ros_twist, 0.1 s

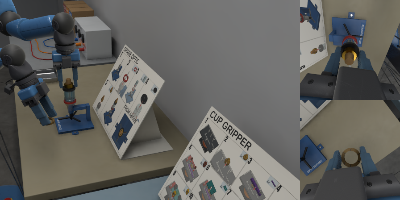R 538 -204 134, 42 1 -91, 3 -100 0, 45. L 533 -9 175, 0 0 -100, -91 -41 0, 42. Base. Camera 1040 -1197 702, -15 89 -42, 98 17 2

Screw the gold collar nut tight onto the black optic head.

right_twist: {linear: {x: 0.000, y: 0.000, z: 0.000}, angular: {x: 0.00, y: 0.00, z: 0.00}}
right_gripper: {position: 0.035}
left_twist: {linear: {x: 0.000, y: 0.000, z: 0.000}, angular: {x: 0.00, y: 0.00, z: 2.07}}
left_gripper: {position: 0.042}
cmd_vel: {linear: {x: 0.000, y: 0.000}, angular: {z: 0.00}}
